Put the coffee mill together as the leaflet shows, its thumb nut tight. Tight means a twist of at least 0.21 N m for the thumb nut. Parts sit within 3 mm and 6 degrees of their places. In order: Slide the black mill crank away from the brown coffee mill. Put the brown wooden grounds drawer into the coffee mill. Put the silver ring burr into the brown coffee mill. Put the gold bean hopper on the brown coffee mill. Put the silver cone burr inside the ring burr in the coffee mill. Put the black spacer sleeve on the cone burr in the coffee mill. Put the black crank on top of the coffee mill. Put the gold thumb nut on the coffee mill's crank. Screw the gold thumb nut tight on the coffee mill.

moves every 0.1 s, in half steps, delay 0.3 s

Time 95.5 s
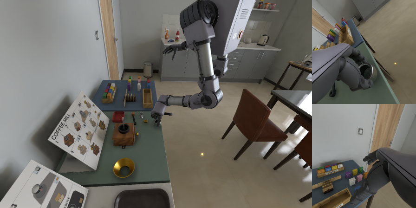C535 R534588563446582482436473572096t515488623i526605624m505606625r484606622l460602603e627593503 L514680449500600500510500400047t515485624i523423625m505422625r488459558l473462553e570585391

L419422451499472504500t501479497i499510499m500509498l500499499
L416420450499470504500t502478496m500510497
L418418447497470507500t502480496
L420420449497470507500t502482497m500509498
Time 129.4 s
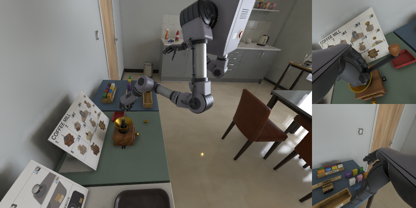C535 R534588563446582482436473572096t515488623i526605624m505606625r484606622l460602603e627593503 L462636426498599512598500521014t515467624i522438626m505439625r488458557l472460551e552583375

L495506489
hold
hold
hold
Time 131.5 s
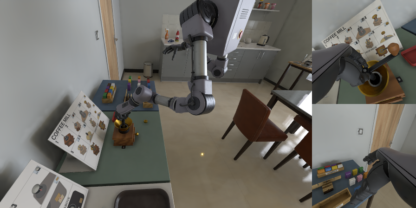C535 R533588562446582482436473572096t515488623i526605624m505606625r484606622l460602603e627593503 L458644414492600506598507519014t516467624i522438626m505439625r488457556l472459550e549578366

L500502500t503472489i499517494m500515493
Lt501490497i500506498m500505498
Lt500501500i500499500m500499500
hold
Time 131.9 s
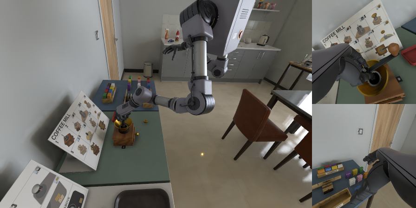C535 R533588562446582482436473572096t515488623i526605624m505606625r484606622l460602603e627593503 L458646414492599506598507519014t516467624i522438626m505439625r488457556l472459550e549579367

L500490500500502498500m500499500
L500478500500506498500t500500499i500500499m500499500
L502462501498514500500t500503500i500498500m500498500
L508456508498524499500t500503500r500501502l500501501
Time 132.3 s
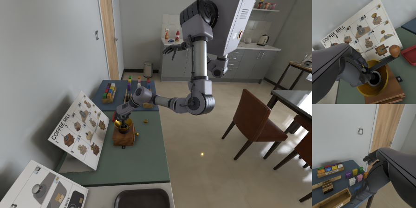C535 R533588562446582482436473572096t515488623i526605624m505606625r484606622l460602603e627593503 L458646414492600506598506519019t516470624i522436626m505437626r488457556l472459550e549579367

L520466524498534499500t500505501i500495500m500495500r500501505l500501504
L532484542498540499500t500507501i501493500m500492500r500501505l500501505
L547514561497544497500t499510501i501491500m500490500r500501505l500501504
L556538573497546497500m500492500r500501505l500501504
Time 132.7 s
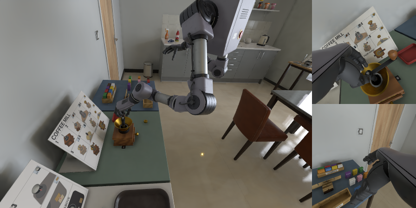C535 R533588562446582482436473572096t515488623i526605624m505606625r484606622l460602603e627593503 L459637415494600506600506505023t516472624i522434626m505435626r488458557l472460551e547574361

L562552582498548499500r500501504l500501504
L565558583498550499500r500501503l500501503
L564558581497548497500l500501502
L565558583498550499500
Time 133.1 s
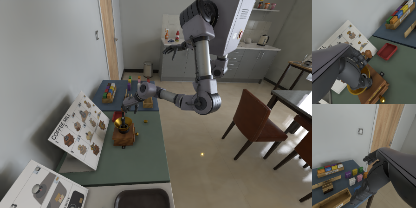C535 R533588562446582482436473572096t515488623i526605624m505606625r484606622l460602603e627593503 L470642429497600504596504471042t515481625i523425626m505424626r489459564l473461557e556578368

L558560573498548499500
L549564560498546499500
L535564545498538499500
L526562531498532499500
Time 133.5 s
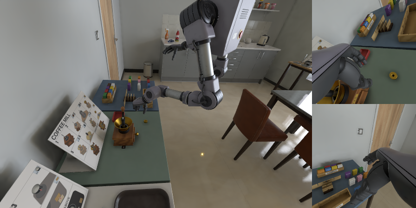C535 R534588563446582482436473572096t515488623i526605624m505606625r484606622l460602603e627593503 L484655447499600502579502438044t515482625i523424626m505424626r489460566l473463559e568585388

L513548513500522500500
L504532501500512500500
L500516498
hold
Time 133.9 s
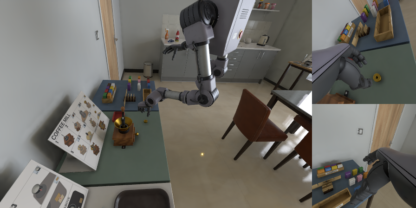C535 R534588563446582482436473572096t515488623i526605624m505606625r484606622l460602603e627593503 L491668456500600500559500420044t515482625i523424626m505424626r489460566l473463560e568588398

hold
hold
L501520498
L501540498t500497500i500503500m500502500
L502558500t500494500i499507500m500506500
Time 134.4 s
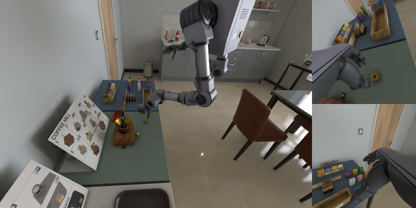C535 R534588562446582482436473572096t515488623i526605624m505606625r484606622l460602603e627593503 L491671456500600500557500418044t515482625i523424626m505424626r489460566l473463560e566588398

L502564500t500491500i499510500m500509500
L502550500t500489500m500511500
L500524502t500495500i499507500m500506500
L500510502t500495499i500502499m500505499
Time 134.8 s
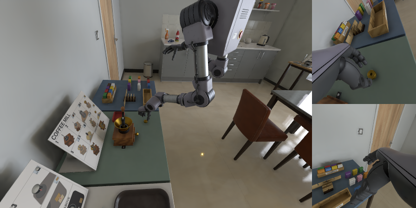C535 R534588562446582482436473572096t515488623i526605624m505606625r484606622l460602603e627593503 L491679455500600500557500418039t515480625i523427626m505426626r489460566l473463560e564590399

Lt501487496i499508498m500505498r500500499l500500499
Lt503474491i499513496m500510496r500500497l500500497
Lt504469488i499516495m500513494
Lr500500497l500500497
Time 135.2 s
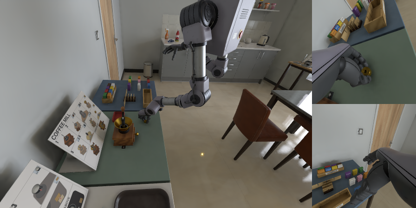C535 R533588562446582482436473572096t515488623i526605624m505606625r484606622l460602603e627593503 L491686456500600500557500418024t515474625i522435626m505434626r489460566l473463560e561591402

Li499517494m500514494r500500497l500500498
Lt503473490i499516495m500513495l500500498
Lt503474491i499515495m500512495r500500497l500500498
L500498500t503476492i499514496m500511496l500499498
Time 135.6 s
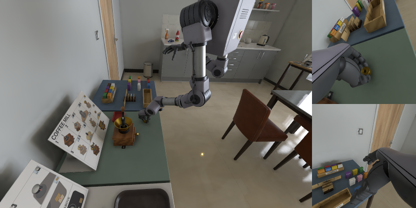C535 R533588562446582482436473572096t515488623i526605624m505606625r484606622l460602603e627593503 L492686455500600500557500418021t515471624i522435626m505435625r489460563l473463556e561591402

L498492499500498500500t503478492i499513496m500510496r500499497l500499498
L494480493500492500500t503479493i499512496l500499498
L486462485500476500500t503481494m500509497r500499498
L480444474500460500500r500499499l500499499
